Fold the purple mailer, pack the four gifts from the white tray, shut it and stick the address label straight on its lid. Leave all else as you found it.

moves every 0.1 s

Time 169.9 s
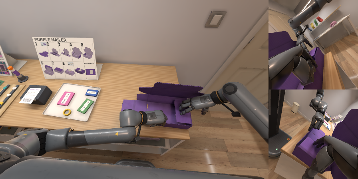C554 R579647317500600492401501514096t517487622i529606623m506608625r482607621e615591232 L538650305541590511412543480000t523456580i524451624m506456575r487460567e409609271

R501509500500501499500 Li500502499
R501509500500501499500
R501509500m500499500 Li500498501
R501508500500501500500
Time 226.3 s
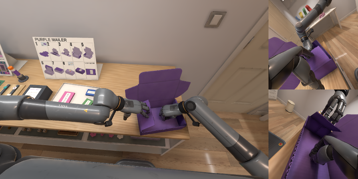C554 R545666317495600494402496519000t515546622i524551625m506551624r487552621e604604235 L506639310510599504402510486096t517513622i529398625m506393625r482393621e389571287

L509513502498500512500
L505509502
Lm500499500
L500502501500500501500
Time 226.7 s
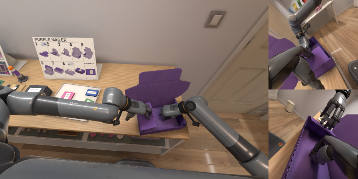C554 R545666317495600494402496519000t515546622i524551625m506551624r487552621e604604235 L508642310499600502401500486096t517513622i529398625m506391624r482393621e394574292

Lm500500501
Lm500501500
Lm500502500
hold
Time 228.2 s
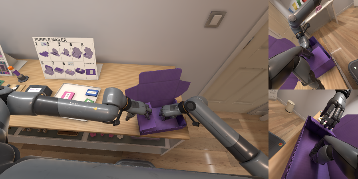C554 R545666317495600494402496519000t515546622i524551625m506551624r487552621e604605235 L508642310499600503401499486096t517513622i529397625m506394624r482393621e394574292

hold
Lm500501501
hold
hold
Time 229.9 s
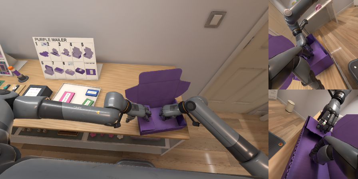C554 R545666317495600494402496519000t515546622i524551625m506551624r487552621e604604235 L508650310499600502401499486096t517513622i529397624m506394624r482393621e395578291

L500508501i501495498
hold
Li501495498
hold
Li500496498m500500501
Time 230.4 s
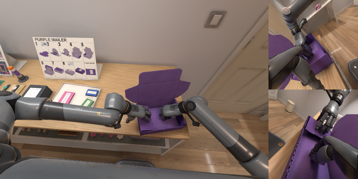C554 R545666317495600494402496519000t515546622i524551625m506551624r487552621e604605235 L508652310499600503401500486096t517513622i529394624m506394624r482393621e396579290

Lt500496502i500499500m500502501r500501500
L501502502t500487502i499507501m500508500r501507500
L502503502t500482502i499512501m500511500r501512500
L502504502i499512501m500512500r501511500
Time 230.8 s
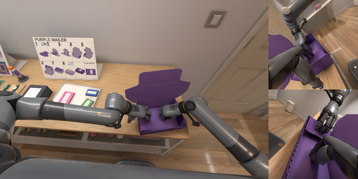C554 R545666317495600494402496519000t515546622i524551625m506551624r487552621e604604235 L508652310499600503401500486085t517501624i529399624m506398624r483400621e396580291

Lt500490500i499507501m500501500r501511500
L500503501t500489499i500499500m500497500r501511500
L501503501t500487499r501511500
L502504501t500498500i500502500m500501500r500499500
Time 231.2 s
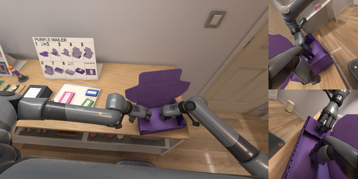C554 R545666317494600494402496519000t515546622i524551625m506551624r487552621e604605235 L509653311499600503401499486069t517486623i528402624m506399625r484410621e397581291

L502504501t500496500i499507501m500505500r500499500
Lr500499500
Lt500496500m500503500
Lt500497499i500505500m500502500
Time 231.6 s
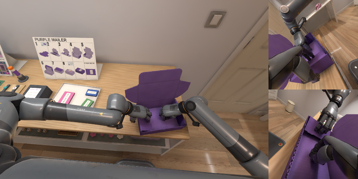C554 R545666317494600494402496519000t515546622i524551625m506551624r487552621e604604235 L510654311499600503401499486061t517483623i528406625m506404624r483409621e397581291

Li500505500m500502500
Lt500498500i500506500m500503500
Lt500498500
Li500506500
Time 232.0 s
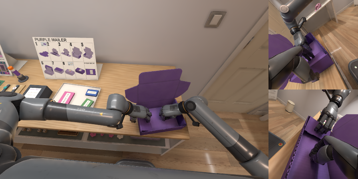C554 R545666317494600494402496519000t515546622i524551625m506551624r487552621e604604235 L510654311499600502401499486057t517480623i528407624m506406624r484410621e397581291

Lt500498500m500503500
Lt500498500i500506501
Lt500498500m500503500
Lt500498500i500506501
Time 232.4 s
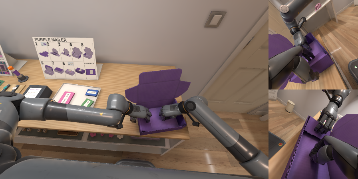C554 R545666317494600494402496519000t515546622i524551625m506551624r487552621e604604235 L510654310499600502401499486053t517478623i528409625m506408624r484410621e397581291

hold
hold
Lm500502500
Li500506500
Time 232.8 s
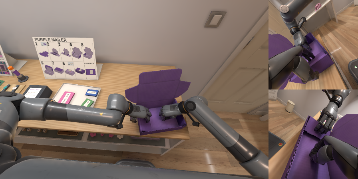C554 R545666317494600494402496519000t515546622i524551625m506551624r487552621e604604235 L510654310499600502401499486051t517477623i528410625m506409624r484410621e397581291

Lt500499500
hold
Lt500499500m500502500
Lt500499500i500505500
hold
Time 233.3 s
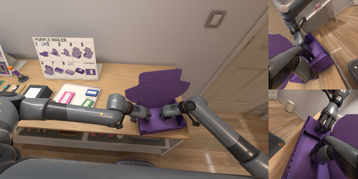C554 R545666317494600494402496519000t515546622i524551625m506551624r487552621e604604235 L510654310499600502401499486048t517476623i527411625m506410625r484410621e397581291

Lt500499500i500505500
Li500505500m500502500
Lt500499500i500505500
Li500505500
Lt500499500i500505500m500502500
Li500506500
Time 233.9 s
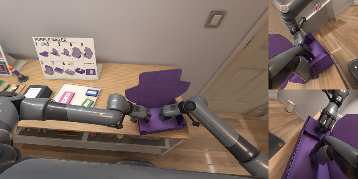C554 R545666317494600494402496519000t515546622i524551625m506551624r487552621e604604235 L510654310499600502401499486046t517474623i527413625m506411625r484410621e397581291

Lt500499500
Lm500502500
Lt500499500
Lm500502500
Lt500499500i500505500
Li500506500
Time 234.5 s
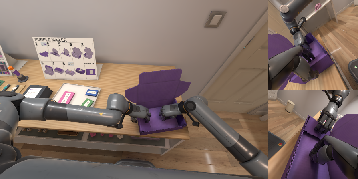C554 R545666317494600494402496519000t515546622i524551625m506551624r487552621e604604235 L510654310499600502401499486044t518473623i527414624m506412625r484410621e397581291

hold
Lt500499499
Lm500502499
Lm500502500
hold
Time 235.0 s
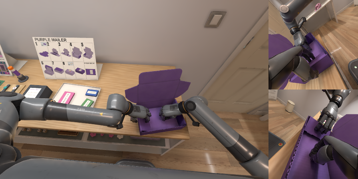C554 R545666317494600494402496519000t515546622i524551625m506551624r487552621e604604235 L510654310499600502401499486041t518472622i527415625m506413624r484410621e397581291

hold
hold
L499502502
L499503502
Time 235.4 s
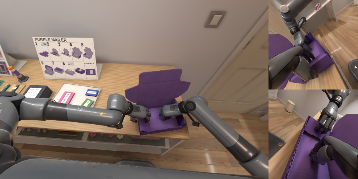C554 R545666317494600494402496519000t515546622i524551625m506551624r487552621e604605235 L510654311499600502401499486041t518472622i527415625m506414625r484410621e397581291

L500504501
L500505501
L500505502
L500505502t500499500i500503500
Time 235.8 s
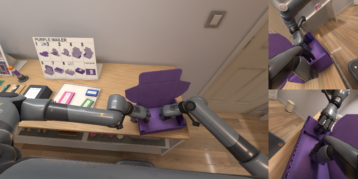C554 R545666317495600494402496519000t515546622i524551625m506551624r487552621e604605235 L510655311499600502401499486040t518472622i527417624m506414625r484410621e398582291

L501505502i500503500
L501505501
L501505501m500501499r500501500
L500505501
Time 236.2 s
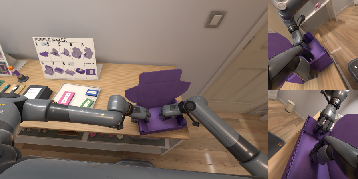C554 R545666317494600494402496519000t515546622i524551625m506551624r487552621e604605235 L510657311499600502401499486038t518471622i527418624m506415624r484410621e398583291

L500504501i500502500m500501500
L500503502
L500503502
L500503501t499499500i500502500
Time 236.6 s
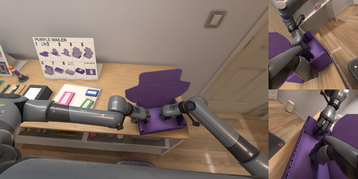C554 R545666317494600494402496519000t515546622i524551625m506551624r487552621e604605235 L510658311499600502401499486037t518471622i527419624m506416624r484411621e398583290

L501503501
L501503501i500503500
Lm500501500
Lt500499500
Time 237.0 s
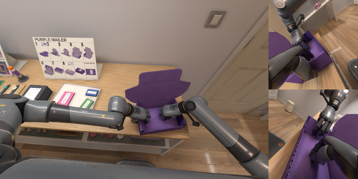C554 R545666317494600494402496519000t515546622i524551625m506551624r487552621e604604235 L510658311499600502401499486035t517470622i527420624m506416624r484411621e399584290

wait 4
Li500503500m500501500
hold
hold
hold
Lt500499500
hold
hold
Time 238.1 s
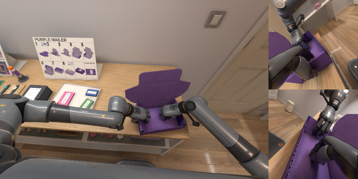C554 R545666317494600494402496519000t515546622i524551625m506551624r487552621e604604235 L510658311499600502401499486034t517469622i527420624m506417624r484411621e399584290

hold
Li500503500m500501500
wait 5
Lt500499500
hold
hold
Li500503500
hold
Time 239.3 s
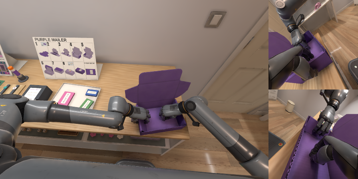C554 R545666317494600494402496519000t515546622i524551625m506551624r487552621e604604235 L510658311499600502401499486032t517468622i526421624m506418624r484411621e399584290

hold
Lm500501500
hold
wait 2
Li499508501m500510501r501514500
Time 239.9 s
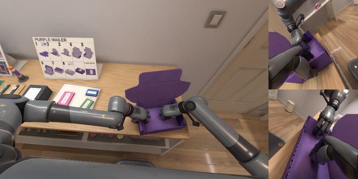C554 R545666317494600494402496519000t515546622i524551625m506551624r487552621e604604235 L510658311499600502401499486031t517468622i526421624m506419625r484411621e399584290

Li499507501m500509501r501511501
Lm500510501r501512500
Li500504500m500510500r501511500
Li500505500m500511499r501512499
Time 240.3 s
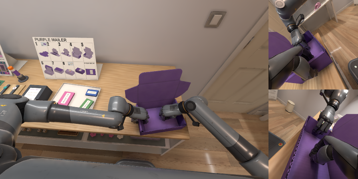C554 R545666317494600494402496519000t515546622i524551625m506551624r487552621e604604235 L510658311499600502401499486023t517468622i526428626m506429627r485428622e399584290

Li500505500m500511498r501511499
Lr501511498
Lr501511498
Lt500498500i500502500m500506499r501512497
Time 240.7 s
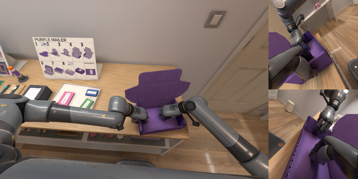C554 R544666316494600494402496519000t515546622i524552625m506551624r487552621e603604235 L510658311499600503401499486020t517469623i525432626m506433627r486436622e399584290

Lm500505499r501513496
hold
Lt501496499r501511496
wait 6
L497500501t499503501i499507499m500505498r500501500
L497499501i499509499
R502508499i499489495 L497499501t500497499i500506498m500507497r500502499
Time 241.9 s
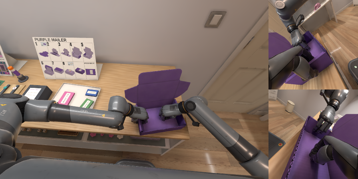C554 R544666316494600494402495519000t515546622i524552625m506551624r487552621e603605235 L510658310499600502401499486020t517471623i525435626m506434626r486436622e399584291

L497499501t502481494i499513495m500510496r500505498
L498498501t504468487i498521492m500514494r501507498
Rt504517493i499488495 L498498501t504467485i498523491m500516493r501507498
Li498522491
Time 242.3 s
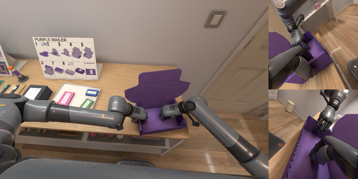C554 R544666316494600494402495519000t515546622i524552625m506551624r487552621e604605235 L509658310498600502401498486008t517464622i525440624m506439625r486439621e398584290

Lt505470486i498520492m500513495r500506498
Rt504515494i499490496 Lr500504499
Rt504514494m500495498 Lt505471486m500511496
hold
hold
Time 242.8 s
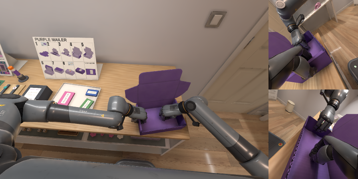C554 R545666316494600494402496519000t515546622i524552625m506551624r487552621e604604235 L510658310498600502401499486003t516463622i524443624m506442624r486442620e399583290

L501500502
L501501502
Rt504515494 L502503501t505470484r500504499
L502505501
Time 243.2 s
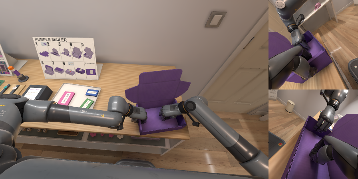C554 R545666317495600494402496519000t515546622i524552625m506551625r487552621e604605235 L510658311499600503401499486003t516463622i524443624m506443624r486442620e399584290

L501506501
Rt504514494 L501508501
Ri499491496 L501510501
L501511501
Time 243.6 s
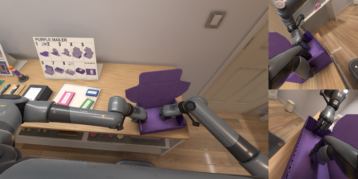C554 R545666317495600494402496519000t515546622i524552625m506551625r487552621e604605235 L510659311499600503401500486003t516463621i524444623m506444624r487443620e399584290

Rt504515494i499490496
Rt504517493i499489495m500494497
Rt504516493
Rt504515494i499490496
R502506499t504516493i499489495 L501510501
R502491499 L501505501
R502474499 L501500501
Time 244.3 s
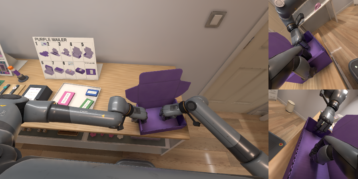C554 R545663316495600493402496519000t515546622i524552624m506551625r487552621e604604234 L510658311499600503401499486003t516463621i524444623m506443624r487443620e399584290

R505458500t504517493 L501500501t505469485i499517492r500504499
R507454497500501500500i499488495 L500500499
R510461496500500502500
R512470498500498503500t504515494i499489496 L498500499
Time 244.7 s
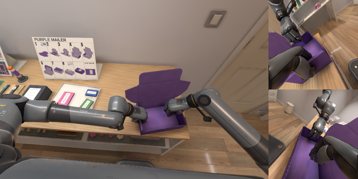C554 R548647315494600494402495519000t515546622i524552625m506551625r487552621e610598232 L510658310499600502401499486003t516463621i524443624m506443624r487443621e399584290

R515475500500497504500t503514494i499490496m500495497
R516478500500498504500t503512495m500495498 L499501502
R515481503500498505500i499491497 L495501505500502500500
R514482506500499507500i499490496 L489500509500504500500
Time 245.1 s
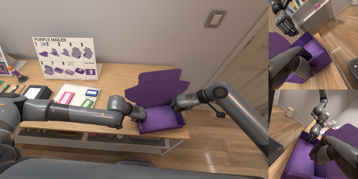C554 R554637315488599494402489516000t515546622i524552625m506552625r487552621e612594231 L509658311499600502401499487003t516463622i524443624m506443624r487443621e398583290

R514482510500499509500t503510496i499492497m500495498 L483500513500505500500e496477510
R515481512501499510500t503508497i499493497m500496498 L481501516499505500500
R517480514501499511500t503509497 L479501517500506500500
R517479513501499512500t503510496i499492497 L477500517500507501500
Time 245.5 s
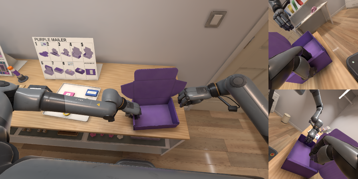C554 R561627321472596496405473514000t516545623i524552625m506551625r487552621e613594233 L500658318500600503400500497003t516463622i524443624m506443624r487443621e396572294

R516479513501499512500t503511496m500496498 L475500516500507501500m500510495r500505498
R516479513501499511500 L475501515499507500500
R516479514501499511500 L475501513499506500500
R516480514500499511500t503510496 L476500511500505501500
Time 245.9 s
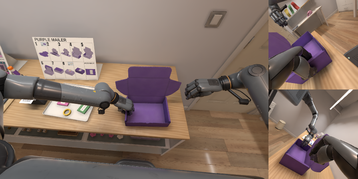C554 R567619325458591497410458512000t516545623i524552625m506551625r487552621e612595238 L491658323500600502400500505003t516463622i524443624m506443624r487443621e396561298

R515482513500499510500i499492497 L476500508
R513483511501500509500 L478500506
R511485508501500508500t503511496 L483500504
R508488506500499506500t503512495i499491496 L488500502
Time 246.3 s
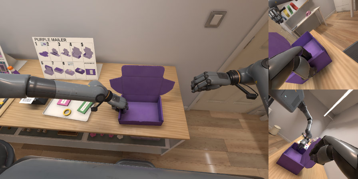C554 R573611331444583497417445511000t516545623i524552625m506551625r487552621e611595243 L482658326499600503400499508003t516463622i524443624m506443624r487444621e393558295

L493500501
R501498501
Rt503515494i499489496m500495497
Rt504516493i499489495m500494497
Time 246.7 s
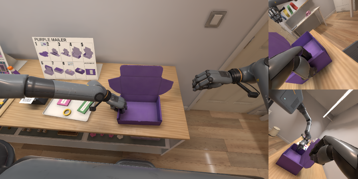C554 R574609331443582497418444511000t515546622i524552625m506551625r487552621e611595245 L480658326499600503400499508003t516463622i524443624m506443624r487444621e392558294

Rt504515494
Rt503514494i499490495m500495497
Rt504517493i499488495m500494497
Rt504518492
Rt504519492i499487495m500493497 L500500499
Rt504516493i499488495m500494497
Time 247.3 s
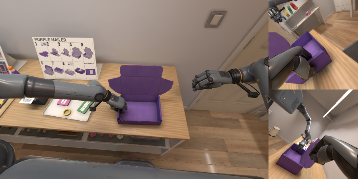C554 R574609331443582497418444511000t515547622i524552625m506552625r487552621e611595245 L481658326499600503400499508003t516463622i524443624m506443624r487444621e392558294

Rt503513495i499490496m500495497
Rt503510496i499491496
Rt503511495
Rt503513495i499490496
Rt504517493i499488495m500494497
Rt504519492i499487495m500493497
Rt504515493i499489495m500494497
Rt503511495i499490496m500495497 L500500500500499500500t502484494i499509496m500505497r500502499
Rt503510496i499491497m500495498 L500500500500498500500t500501500i500501500m500501500r500501500e501496502
Rt504517493i499488495m500493497 L500499500500497500500i500499500m500499500r500499500
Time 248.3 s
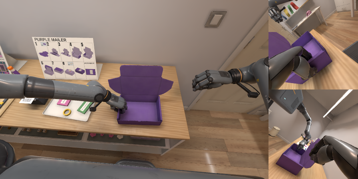C554 R574609331443582497418444511000t515546622i524553625m506552625r487552621e611595245 L481658326499600503400499506005t516464622i524443624m506443624r487443621e392557295

Rt504516493m500494497 L500497500t500501500i500498500m500498500r500498500
Rt503512495i499491496m500495497 L499489500t500501500i500498500m500498500r500497500
Rt503511496 L499477500t500501500i500497500m500497500r500497500
Rt503513495i499490496 L499469499t500509500i501491500m500490500r499490500
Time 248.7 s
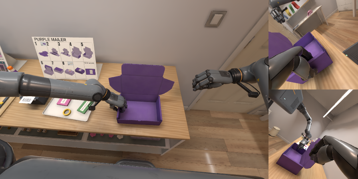C554 R574609331443582497418444511000t515546622i524552625m506552625r487552621e611595244 L480653326499600503400499505010t516467622i525440624m506440624r486440621e390554293

Rt504515493i499489495m500494497 L499466498t501510501i501490501m500490500r499490500
Rt503514494 L500473498r499492500
L500487499m500497500
Rt504518492i499487495m500493497
